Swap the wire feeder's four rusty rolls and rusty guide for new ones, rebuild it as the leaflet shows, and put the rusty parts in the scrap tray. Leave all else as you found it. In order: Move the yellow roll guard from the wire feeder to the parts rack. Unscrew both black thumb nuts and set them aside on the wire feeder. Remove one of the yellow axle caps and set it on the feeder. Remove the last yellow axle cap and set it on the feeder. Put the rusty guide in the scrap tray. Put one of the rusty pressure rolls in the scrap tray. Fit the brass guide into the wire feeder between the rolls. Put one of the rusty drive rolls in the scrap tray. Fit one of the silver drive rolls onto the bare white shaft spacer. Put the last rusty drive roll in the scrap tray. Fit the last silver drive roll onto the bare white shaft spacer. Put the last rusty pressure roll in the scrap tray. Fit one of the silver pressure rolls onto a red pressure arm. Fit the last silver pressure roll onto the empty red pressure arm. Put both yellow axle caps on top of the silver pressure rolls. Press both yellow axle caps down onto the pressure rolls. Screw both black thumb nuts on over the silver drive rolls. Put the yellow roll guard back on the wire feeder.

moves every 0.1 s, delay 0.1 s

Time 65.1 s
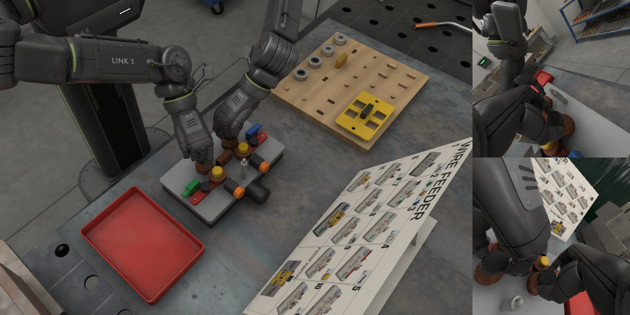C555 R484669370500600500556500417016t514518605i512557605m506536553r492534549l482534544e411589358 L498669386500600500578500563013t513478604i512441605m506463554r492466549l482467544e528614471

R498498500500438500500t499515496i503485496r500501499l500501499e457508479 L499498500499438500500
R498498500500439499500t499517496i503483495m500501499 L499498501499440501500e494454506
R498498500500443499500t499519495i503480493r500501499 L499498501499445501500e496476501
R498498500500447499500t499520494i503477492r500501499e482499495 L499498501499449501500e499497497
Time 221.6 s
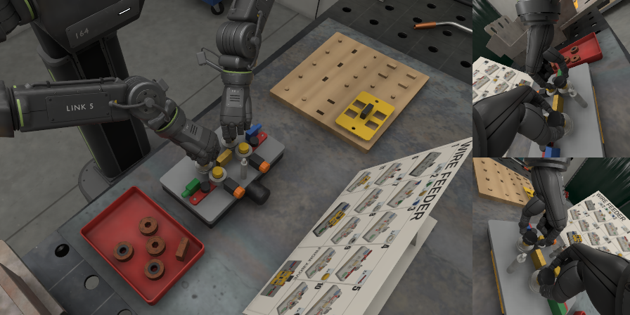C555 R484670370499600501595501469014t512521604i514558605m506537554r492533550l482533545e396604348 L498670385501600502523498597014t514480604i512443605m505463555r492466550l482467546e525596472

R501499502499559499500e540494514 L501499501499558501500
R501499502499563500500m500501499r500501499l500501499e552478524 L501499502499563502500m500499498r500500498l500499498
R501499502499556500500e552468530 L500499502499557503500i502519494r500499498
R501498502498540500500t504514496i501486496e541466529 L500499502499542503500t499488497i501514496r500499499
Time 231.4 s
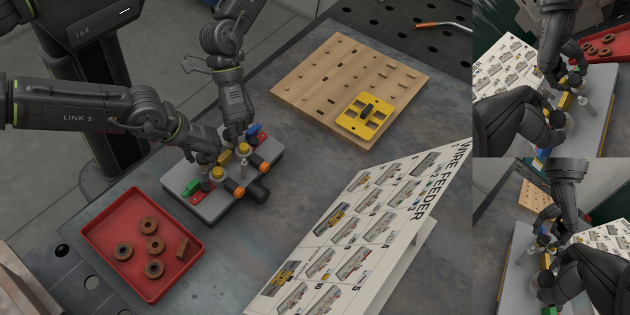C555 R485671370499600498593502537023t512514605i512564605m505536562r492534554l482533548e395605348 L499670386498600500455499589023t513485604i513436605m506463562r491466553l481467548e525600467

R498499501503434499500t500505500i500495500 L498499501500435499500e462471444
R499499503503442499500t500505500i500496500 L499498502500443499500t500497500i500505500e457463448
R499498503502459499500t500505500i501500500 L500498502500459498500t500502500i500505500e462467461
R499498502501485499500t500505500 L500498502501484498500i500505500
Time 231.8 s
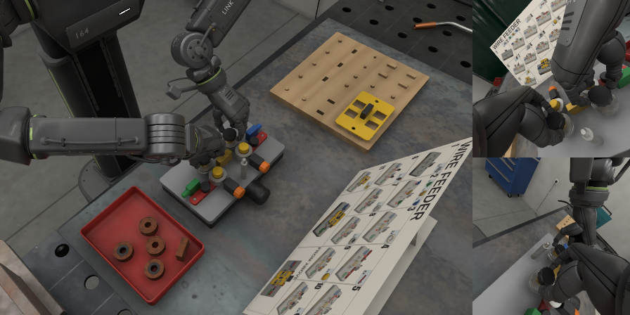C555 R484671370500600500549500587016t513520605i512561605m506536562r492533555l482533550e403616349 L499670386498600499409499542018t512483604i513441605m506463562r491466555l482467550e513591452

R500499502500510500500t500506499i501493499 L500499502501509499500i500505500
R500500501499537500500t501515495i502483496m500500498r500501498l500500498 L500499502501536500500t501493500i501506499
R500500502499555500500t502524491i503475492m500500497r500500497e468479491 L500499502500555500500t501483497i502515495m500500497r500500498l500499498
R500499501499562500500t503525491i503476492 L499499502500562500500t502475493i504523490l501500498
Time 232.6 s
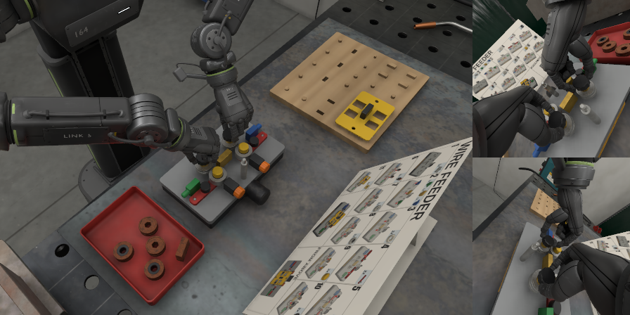C555 R484671370498600499597502525013t514521605i512558605m506536557r492534551l483533547e394601348 L499670386500600501466499594014t513480604i512443605m506463558r491466552l482467547e522591468

R500499501500554498500 L500499502499554501500m500500497r500500498l500500498e511516517
R501498501499553498500m500500497r500500498l500500498 L500499501498552501500e515535516
R501498501499552499500 L500499501498551501500t500479493m500500498r500500498l500499498e517557512
R501499501500557499500 L501500502499556501500
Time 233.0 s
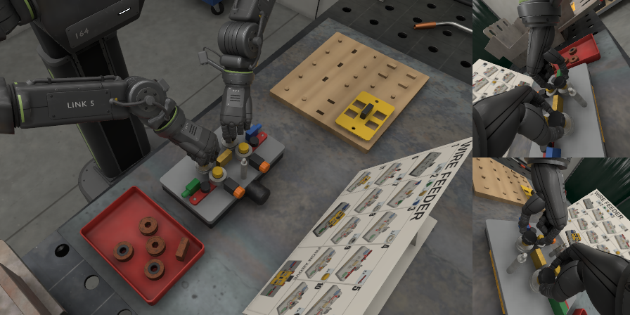C555 R484671370499600500594501466013t513522604i513559605m506536554r492533549l482533545e398602349 L499670386501600502526498597014t514479604i512442606m506463555r492467550l482467545e527600474

R501499502500563500500m500501499r499501499l500501499e548489520 L501500502500563501500i505528489m500499498r500499498
R501499501499559500500e551476527 L500499502499560502500
R501499501498547501500t503522493i503480493r500501499e546467530 L500499502499548503500t499482495i504524492l500499499
R500498501498523500500t501509498i501491498r501500500e527470523 L500499503499524503500t499492498i501510497
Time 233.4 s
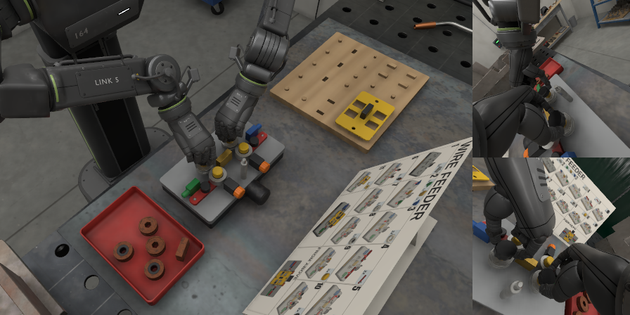C555 R484671370500600501555501416014t512521604i513558605m506537553r491534548l482534544e412597356 L499670385501600501579498562014t514479604i513442606m506462553r492466548l482466544e527615469

R500498501499499500500t501500500i500501500m500499501l500499500 L500499502500499501500t501500500i499500500m500501501r500501501l500500501
R500499500500472501500t502499500i500502500r500499501e484488496 L500500502500471500500t500501500i500499500l500501501
R499499500500450501500t502499500i500502500 L500500501501449499500t500502500i500499500
R499499501500439500500t501499500i500502500e460498483 L500500501500439500500t500503500
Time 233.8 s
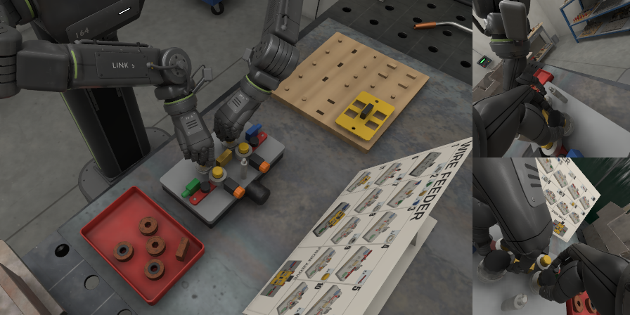C555 R485671370500600500557500418017t511518605i513560605m506536554r492534548l482533544e410591357 L499670386500600501577499564016t514480604i512438606m506463554r492467549l482466544e528612472

R498499501500438500500t500497500i500504500l500500501e460506482 L499499501499438500500t500505500i500498499m500500501e498457511
R498499500500440500500t500495499m500500504r500500503l500500503e464512483 L497498502498441501500t500505500i501497499m500500504r500500502l501501502
R498500500501444500500t500496500m500500505l501499503 L497498502498445501500m500500505r500499504l501502502
R499499499501446499500t500499500i499501500m500500505l500501503e482512491 L497498501498447501500t499502500i500499500m499500505l501501504
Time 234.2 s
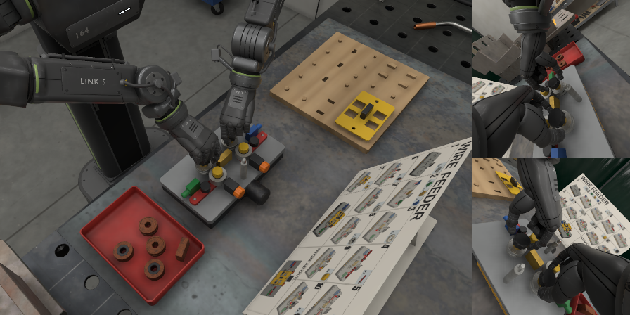C555 R484671370498600499596502473023t512515604i513564605m506536556r492533550l482533546e398593351 L499671386500600502519498598022t514485604i512435605m506463556r492467550l482467545e527600474

R501498499501448498500m500500505r500501503l500500502e484529488 L499498500498447500500i500501500m499500504r500499503
R502498500501447498500l500500502e486553485 L500498499499445500500m500500503r500500502
R501499500501444498500t500502500i500499500r499500503l500500503 L499498499499444499500t499499500m500500502r500500502l500500502
R499499499502439499500t500505500i500495500 L499499499500439499500t500495500i500504500e481495457
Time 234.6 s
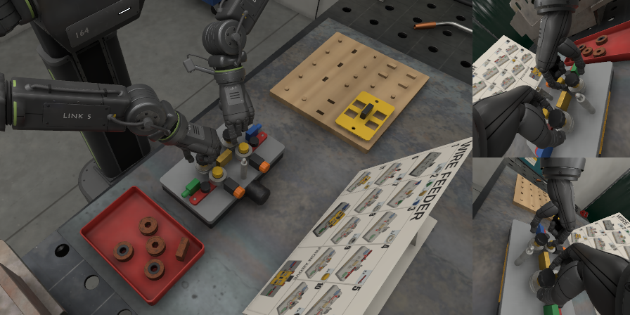C555 R485671370498600498595502531023t512514605i512564605m506536562r492534554l482532548e394605348 L499670386499600500460499592024t513486604i512436605m505463561r492466554l482468548e525600468

R498499500502433499500t500505500 L498499500500434499500i500504500m500500501e467478446
R499498502502438499500t500505500i500495500r500500501 L499499501500439499500i500504500e459467446
R499498503502450499500t500505500i500499500 L499498502500451498500t500502500i500504500e459466455
R499499503501475499500t500505500 L500498502500474498500i500504500e472476474
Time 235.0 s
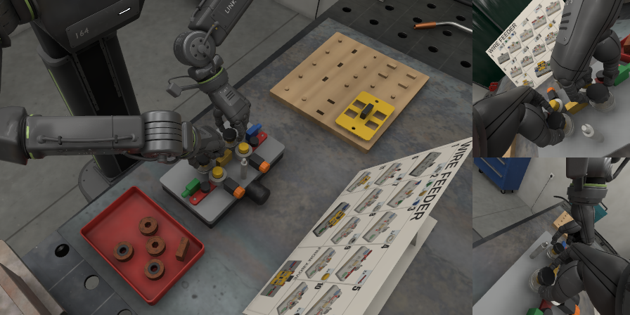C555 R484671370499600499553501585016t512520605i512561606m506536562r491533555l482533550e402617349 L499671386498600499411499546019t512483604i513439605m505463562r492466555l482468550e514592453

R500499502501499499500t500502499i501496499 L500498502501498499500t501501500i500504500
R500500502500527500500t501511497i502485497m500500499r500500498l501500498 L500499502501526500500i500504500
R500500502499549500500t502521493i504477493m500500497 L500499502501549500500t500499500i500501500
R500499501499561500500t503525491i504475491r500500497 L500500502500561500500t500492499i501507498m500500499
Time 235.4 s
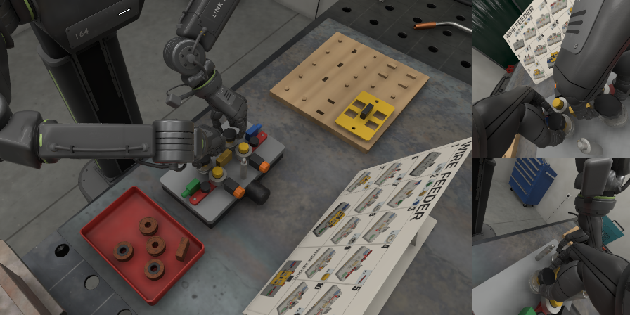C555 R484671370500600500554500584014t512521604i513559605m506536561r491534555l482533549e399616348 L499670386499600499412500547019t513485604i512443605m505463562r492466555l482468550e514588455

R499499501500564499500m500500497l501500498e475464496 L499500502500564500500t501482496i502516495m500500497r500500498l500499498
R499499501501562499500t504525491m500500497r500500498 L499500502500562500500t502475493i504524491l501500498e525513541
R499499502501559499500t506525491r500500498l501500498e497465504 L499500502500560500500m500500497r500500498l501500498e522518536
R499499503501557499500m500500497r500500498l500500498 L499500502500559501500i504526490m500500497r500500498l501500498
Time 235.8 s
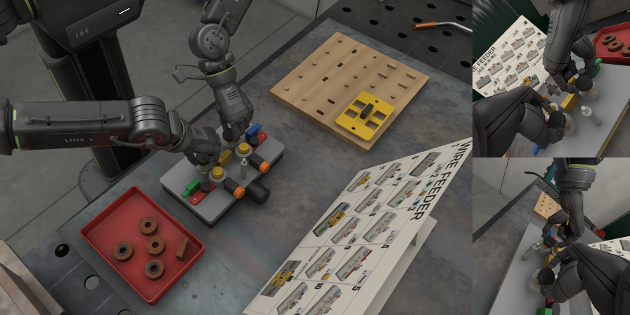C555 R484671370499600499596502529013t510522604i517558605m506536557r492533552l483533547e393604348 L499670386500600501462499592014t513480604i512443605m505463560r492466553l482467548e522591468

R500499502500556499500 L500500502499556501500i505526490r500500498e511514519
R500498502500554498500t509525491i499476491m500500497r500500498l500500498 L499499501498553501500m500500497r500500498l500500498e514531516
R500498501499552498500 L498499501498551501500t505480494r500500498l500500498e517554513
R501499501499556499500t511524491m500501498r500501498l500501498 L501499501499555501500
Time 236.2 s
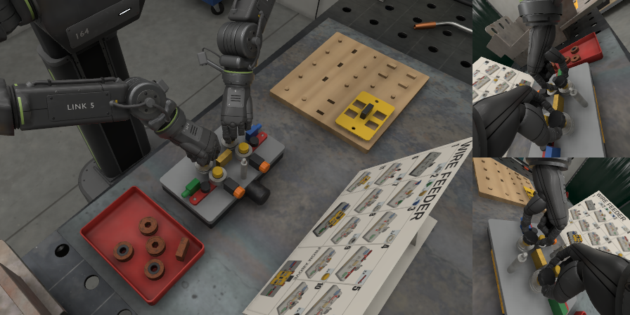C555 R484671370499600500595501469013t509522604i514558605m506536554r492533550l482533545e397602349 L499670386501600501523499597014t512479604i512442605m505463556r492466551l483467546e526599474

R500499501499563500500e546491518 L500500502500563502500t502479493m500500498r500500498l500499498
R499499500500500500500t512526491i504478493m500501499e501502500 L499499501500500500500
Re486502495 L498499501t498480493m500499498r500500498
Rt514526491r500501499l500501499
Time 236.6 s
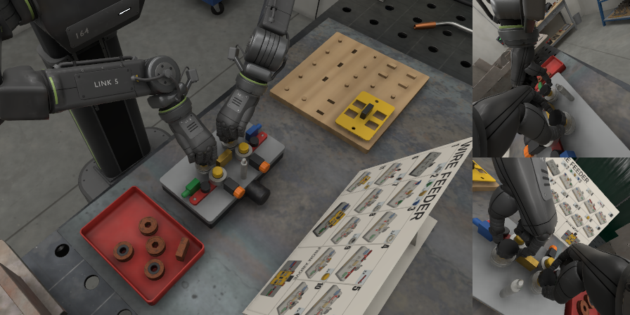C555 R484671370498600501576502436014t509521604i513557605m506537553r492534548l482534544e401602350 L499671385502600502561497579013t516479604i512442605m506463554r492466549l482466544e528607473

hold
R502500503t507525491i502475491
R501499502500500500500 Lt502477493r500499499l500499499
Ri504477492r500501499
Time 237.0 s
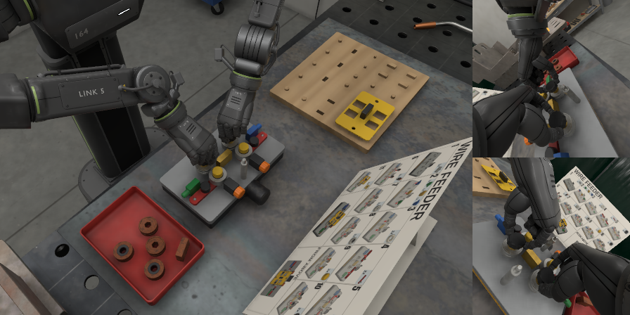C555 R484671370499600500586501449014t513521605i512558605m506537552r492535547l482535543e399603349 L499670385501600501543498590015t512480604i513443605m505462553r492466548l482466543e527604474

hold
hold
Lr499499499
Ri501476491
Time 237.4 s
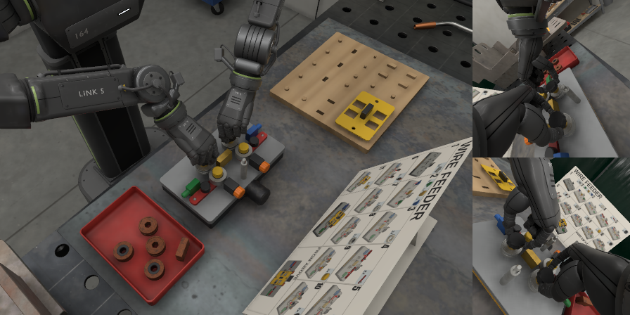C555 R484671369499600500586501449014t514521605i515558606m506537552r492536547l482535543e399603349 L499670385501600501543498590015t512480604i513443605m505462553r492465547l482465543e527604474

Rt506524491
R501500503500504500500t503512497i500489497 L500499502500505500500
R500499502500500500500t501500500i502500500 L500499502500500500500
Rt501499500i502501500
Rt502499500i502502500
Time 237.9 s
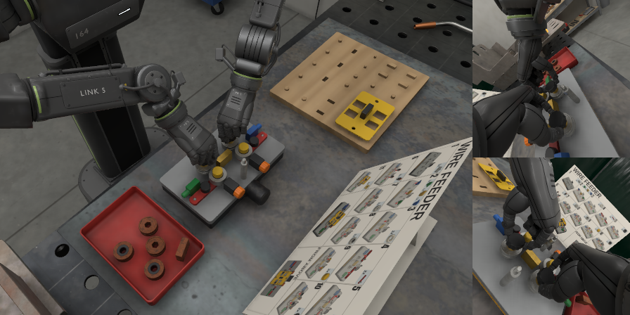C555 R484671370499600500585501448016t513519605i514559605m506537552r492536547l482535543e399603349 L499670385501600501544498590015t513480604i513443605m505462553r491464547l482465543e528604474

Rt501499500i501502500
Rt501497500i501503500
Rt500494500i500505500m500499504r500498502l500499501
R500500501500504500500t499496500i498503500m500500505r500498505l500498504 L500499501500503500500
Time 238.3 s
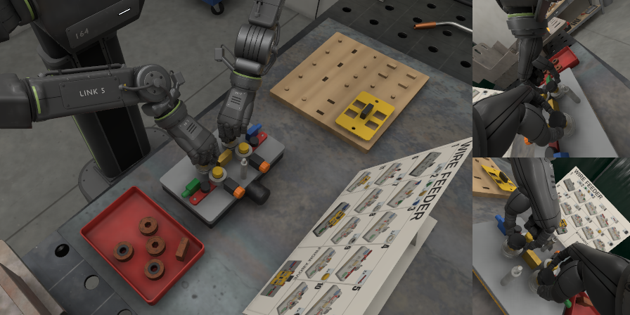C555 R484671370499600500586501449020t514517605i515562605m506537553r492536547l482535543e399603349 L499670385501600501543498590015t512480604i513443605m505462553r491464547l482465543e528604474

R499499501500511500500i498501500m500500506r500499504l500499503 L500500502500511500500
R500500501500524500500t499500500m500500505r500500503l500500504 L500499502500519500500
R500500502500541500500m500500504r500501503l501500503e533486515 L500499502500527500500
R500499501499549500500m499500503l501499503e544472525 L500499502500531500500
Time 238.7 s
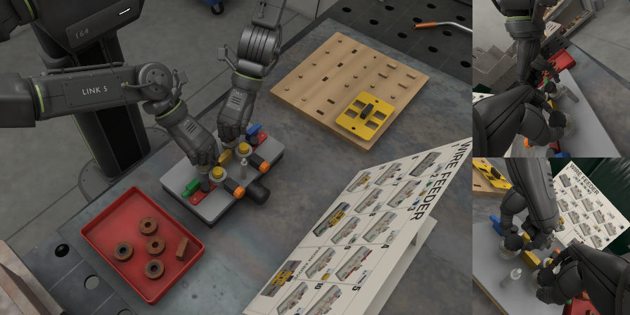C555 R484671370499600501577501436024t513514605i513564605m506537560r492534551l482534547e404603351 L499670385501600501554498584014t514480604i512443605m505462553r491464547l482465543e528608473

R500498502499545500500r500500503l501499502e544468529 L500499502499534500500
R500498501498533500500m500500501e532475524 L500499502499533501500
R499498501l500500501 L499499502500530501500
L499499502500524500500
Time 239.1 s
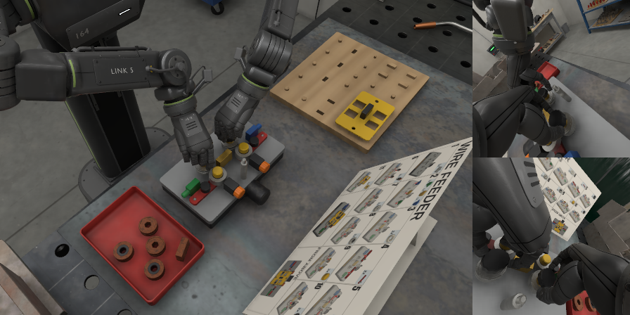C555 R484671370500600501540501408024t513514605i513564605m505537562r492534555l482532549e415594358 L499670385501600500580499560014t515479604i512442605m505462553r491464547l482465543e527615469

L499499502500515500500t498479493
Rr500500501
hold
L499499502500500500500
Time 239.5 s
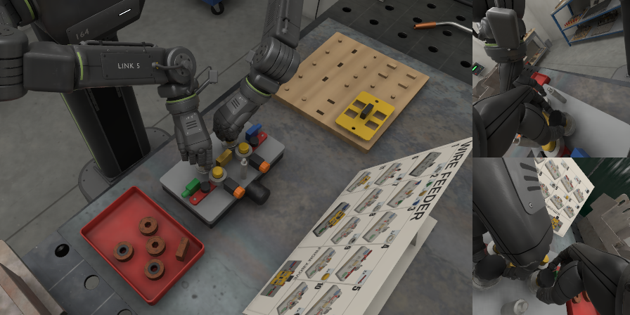C555 R484671370500600500537500407024t513514605i513564605m505537562r492534555l482533550e415593359 L499670385501600500589499545014t515479604i512442605m505462553r491464547l482465543e526616466

hold
hold
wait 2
R499498501 Lt497480493i504525490
R499494501 Lt498490498i502513497
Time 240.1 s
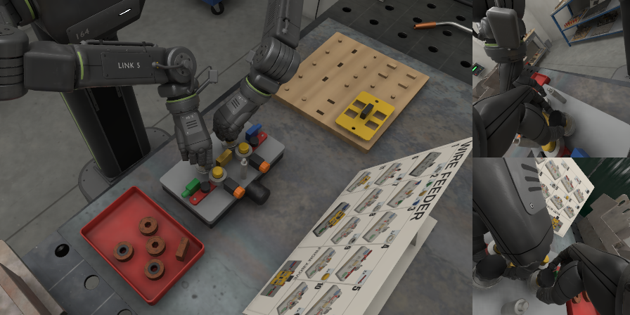C555 R484671370499600500537500407024t513514605i513564605m505537562r492534556l482533550e415593359 L499670385501600500589499546014t514479604i512443605m505462553r491464547l482465543e526616467

R499489500e498489503 L500498502t501500500i500499500
R496483497500497500500e493480504 Lt500501500
R491479493500494500500e484478501 L500497501t500501500i500499500
R484479486500489500500e470482492 L499497501t500502500i500499500
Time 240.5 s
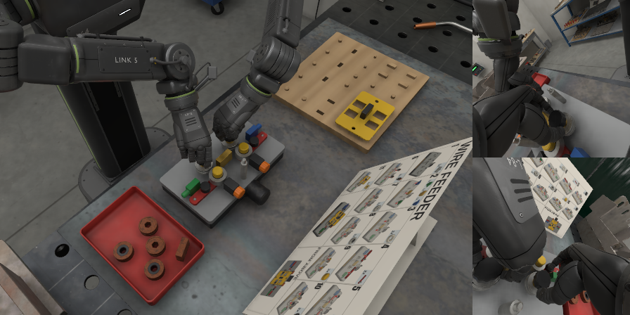C555 R483666369500600500539500408024t513514605i513564605m505537562r492534556l482533550e413588360 L499670385501600500589499546017t515481604i512439606m505462553r491464547l482465543e526616467

R478482480500484500500e458491485 Lt500504500i500498500
R473487474500480500500e447501478 L498497500t499508500i501493499m500501504r500502502l500501503
R471489471500477500500 L499497500t499506500m500500505r500501505
R469491470500476500500 L499495500t499504500i501497500m500500505r500501504l500501505
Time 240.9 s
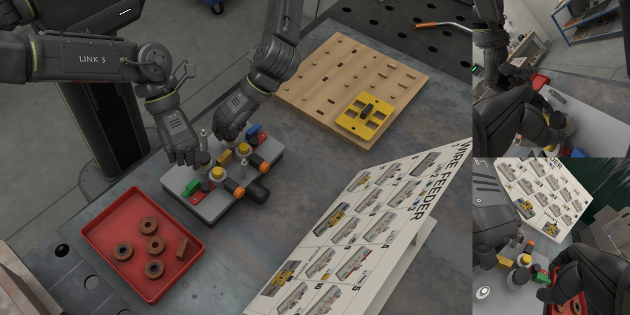C555 R476661361500600500557500418024t513514605i513564605m505537562r492534556l482533550e398587354 L499669385501600500589499546026t514487604i512434605m505463556r491466549l482466545e526616466

R469491469500476500500 L499493501t499501500m500500505l500501503
R468491469500476499500e436519487 L501489502500499500500m500501504r500500502l500500501
R469491470500476499500e437525490 L504486503500497500500t499496500i500502500m500501503r500500504l501500503
R469491470500476500500e441525494 L510487505500493500500t500495500i500505500
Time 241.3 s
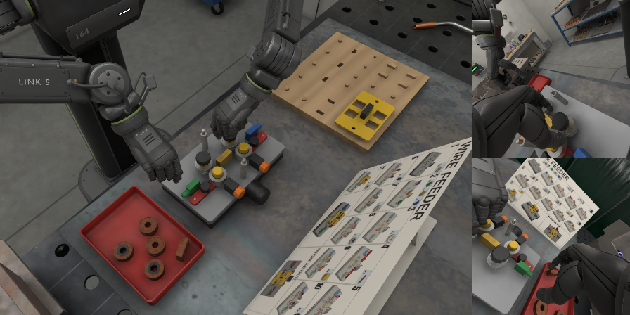C555 R466659351500600500577500436024t513514605i513564605m505537562r492534556l482533550e376591350 L499666385501600500589499546026t513487604i513434605m505464562r491466553l482467548e526614467

R469492470500476500500 L517490507500488500500t500495500
R472492472500478500500 L525495509500483500500t500496500i500505500
R475493475500480500500e464520502 L531498512500480500500t500496500i500505500
R479493480500484500500 L535501513500477500500t500496500
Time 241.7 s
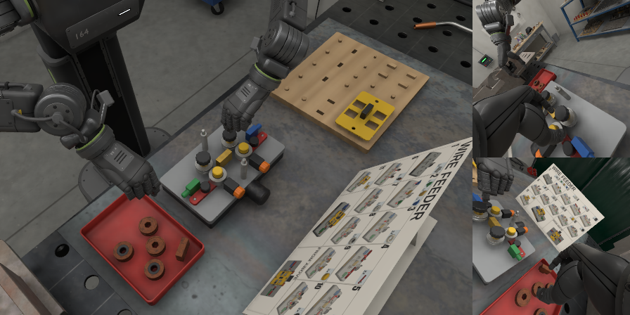C555 R456656342500600500591500458024t513514605i513564605m505537562r492534556l482533550e360598350 L506664387501600500580499560017t513482604i513440605m506464562r491466555l482467550e528613473

R483495484500487500500 L537501514500476500500i500504499
R488496488500490500500 L537502514500475500500t500489497i501512497m500500498r500500498l500500498e505495525
R492497493 L537502514499475500500t500498500i500502500m500499500r500501500l500501500
L537501514499475500500t500492498i501507498m500500499r500500499l500500499
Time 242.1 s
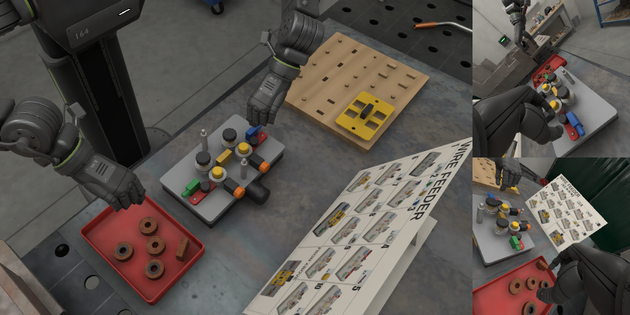C555 R451655337500600501595500470024t513514605i513564605m505537562r492534556l482533550e355602351 L518665391500600501561499580005t513474603i513448604m506464561r491466554l482467549e530612482

R497499499500499500500 L537502514500476500500t499505501i499494501m500500502r500500501l500500501
L537501514500476500500i499495501
L537502514500476499500
L537501513500475499500e500493517
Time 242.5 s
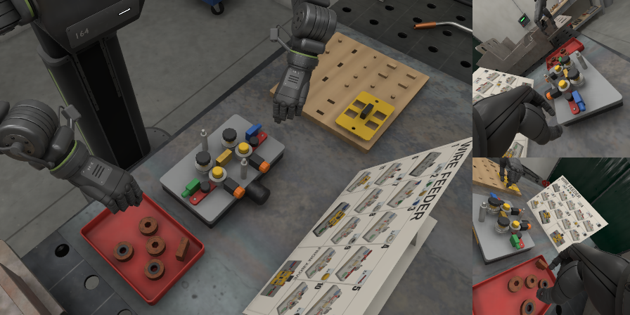C555 R451655337500600501596500470024t513514605i513564605m505537562r492534556l482533550e354602351 L530666395500600501537499593012t512478604i513443605m506464563r491466555l482467550e531611489

L537502514500475499500e500493514
L536501513500475500500e500494511
R500499501 L536501514500475500500e500496510
L537501513500475500500e500496507
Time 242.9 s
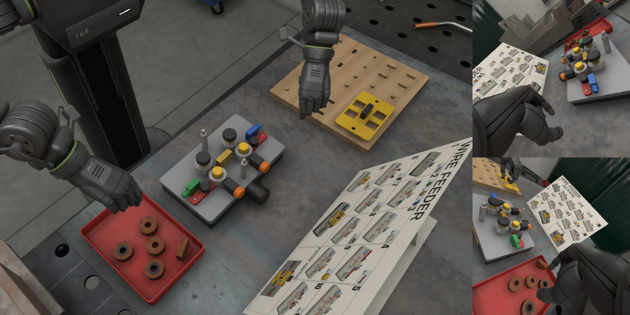C555 R451655337500600501596500470024t513514605i513564605m505537562r492534556l482533550e354602351 L542666399500600501509499600013t512479604i513443605m506464563r491466555l482467550e531609493

L537502514500475499500e499495508
L537502514500476499500e499494505
L536502514500476499500
L537501513500476499500
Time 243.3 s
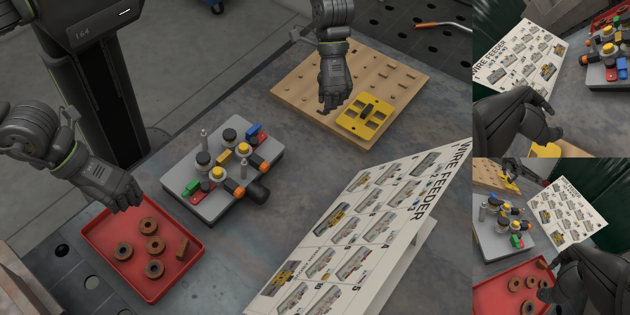C555 R451655337500600501596500470024t513514605i513564605m505537562r492534556l482533550e354602351 L555667403500600501482499598013t512479604i513443605m506464563r491466555l482467550e531607496

L537501513499475499500
L537501513499475499500
L536502514500475500500
L536501513500476500500
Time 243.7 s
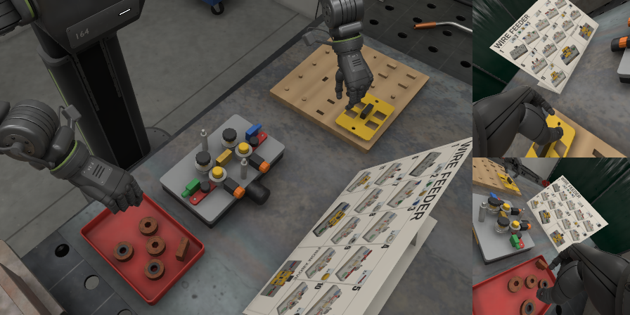C555 R451655337500600501596500470024t513514605i513564605m505537562r492534556l482533550e354602351 L567668407500600500455500589013t512479604i513443605m506464563r491466555l482467550e531606496

L535501513500476499500e500496490
L532502512500478499500
L528503510500480499500
L523505509500484499500
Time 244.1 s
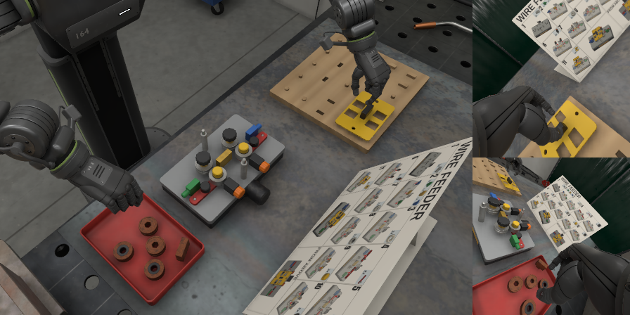C555 R451655337500600501596500470024t513514605i513564605m505537562r492534556l482533550e354602351 L578669411500600500434500575013t512479604i513443605m506464563r491466555l482467550e531606494

L517508507500488499500
L511509505500492499500
L505510503
hold
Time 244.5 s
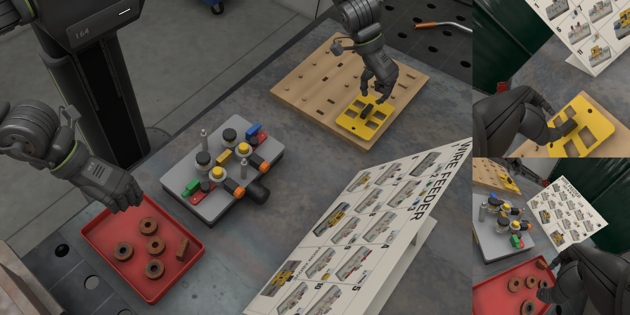C555 R451655337500600501596500470024t513514605i513564605m505537562r492534556l482533550e354602351 L583672412500600500426500567013t512479604i513443605m506464563r491466555l482467550e531607492

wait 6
L499500500
hold
hold
hold
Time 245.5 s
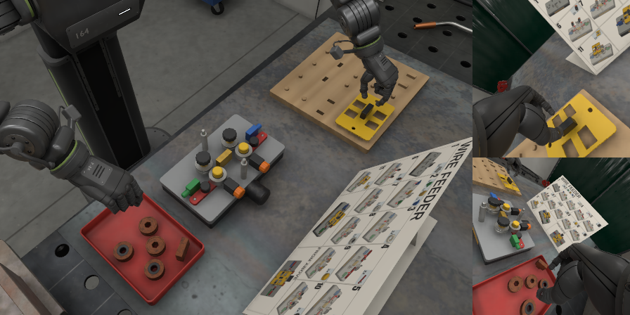C555 R451655337500600501596500470024t513514605i513564605m505537562r492534556l482533550e354602351 L583673412500600500426500567013t512479604i513443605m506464563r491466555l482467550e531607491

L498503501
L498507501500499500500
L498513501
L498518501500498501500e502514494
L499521501
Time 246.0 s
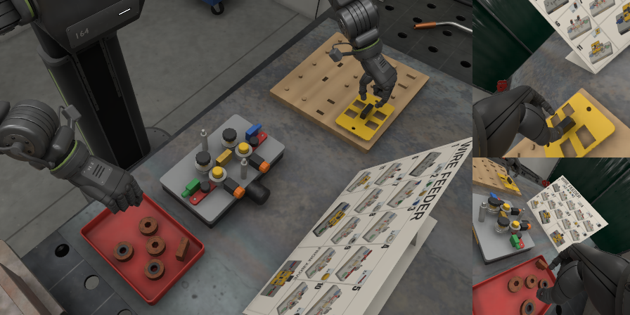C555 R451655337500600501596500470024t513514605i513564605m505537562r492534556l482533550e354602351 L583676412500600500425500566013t512479604i513443605m506464563r491466555l482467550e531609491

L499520501t501498500i500502500
L499516501t500496500i500505500
L499512501t500496500
L499506501t500496500i500505500
